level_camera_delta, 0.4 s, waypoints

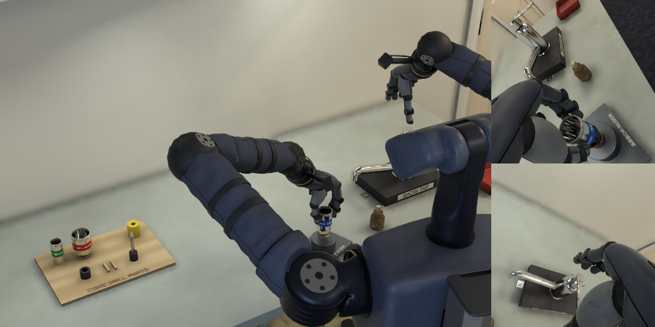R 354 930 1680, 0 100 0, -23 0 97, 96, tips 15 -12 123, 21 106 124, 4 106 125, -13 107 122, -28 104 102. L 174 1133 1533, 2 100 0, -74 1 -67, 29, tips 15 -24 125, 24 -68 126, 6 -69 126, -10 -40 66, -21 -39 60. Camera 2101, 0 54 84, 100 1 0

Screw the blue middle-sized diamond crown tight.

R499500500500500500500t500500500 L499501500500562500484t501487496i499505498m500504497r500500498l500500498
